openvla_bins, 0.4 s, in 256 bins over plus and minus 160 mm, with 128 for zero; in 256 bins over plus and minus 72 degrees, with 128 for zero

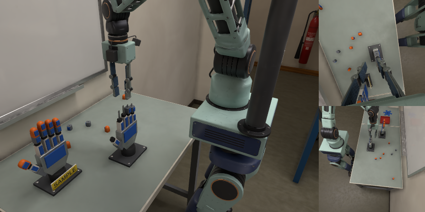R -136 -52 879, -1 87 49, 90 22 -38, 38. Base. Camera 644, 1 -88 -48

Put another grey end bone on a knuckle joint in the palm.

74 137 187 130 115 120 71 128 128 128
